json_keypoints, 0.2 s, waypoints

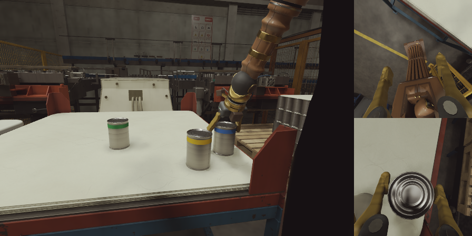R 359 -682 114, 37 -38 -85, -71 -70 0, 100. L 429 -46 376, 0 0 -100, 0 -100 0, 100. Camera 148 -76 307, 57 -79 -24, -81 -59 1
{"right": {"points": [314.9, -636.5, 216.3, 401.8, -640.0, 114.2, 316.2, -723.9, 114.6]}, "left": {"points": [428.8, -46.7, 495.9, 428.6, -106.3, 375.6, 428.6, 13.7, 376.1]}}

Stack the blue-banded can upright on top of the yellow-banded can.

{"right": {"points": [314.0, -636.1, 204.4, 400.8, -639.9, 102.3, 314.7, -723.3, 102.6]}, "left": {"points": [429.1, -46.5, 496.7, 429.1, -106.2, 376.6, 429.0, 13.8, 376.9]}}
